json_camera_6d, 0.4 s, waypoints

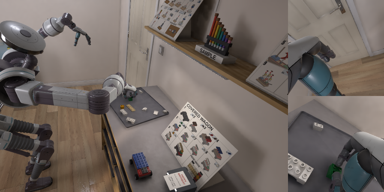R -120 22 1525, -6 83 55, 95 -12 29, 7, tips 24 39 133, 26 76 135, 9 56 79. L -606 -514 1692, -11 84 53, -78 26 -57, 119, tips 21 14 152, 30 -130 154, 6 -130 154. Camera 866, 11 -84 -53
{"right": {"position": [-0.120, 0.022, 1.525], "rotation": [-0.310, -0.537, 0.784, 0.949, -0.122, 0.292], "gripper": 0.007, "thumb": [0.024, 0.039, 0.133], "index": [0.026, 0.076, 0.135], "middle": [0.009, 0.056, 0.079]}, "left": {"position": [-0.606, -0.514, 1.692], "rotation": [0.620, 0.478, -0.622, -0.776, 0.259, -0.574], "gripper": 0.119, "thumb": [0.021, 0.014, 0.152], "index": [0.030, -0.130, 0.154], "middle": [0.006, -0.130, 0.154]}}

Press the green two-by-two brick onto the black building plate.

{"right": {"position": [-0.118, 0.016, 1.521], "rotation": [-0.311, -0.537, 0.784, 0.949, -0.122, 0.292], "gripper": 0.000, "thumb": [0.024, 0.042, 0.132], "index": [0.026, 0.073, 0.134], "middle": [0.009, 0.055, 0.081]}, "left": {"position": [-0.606, -0.514, 1.693], "rotation": [0.620, 0.478, -0.622, -0.776, 0.259, -0.574], "gripper": 0.119, "thumb": [0.021, 0.014, 0.152], "index": [0.030, -0.130, 0.154], "middle": [0.006, -0.130, 0.154]}}
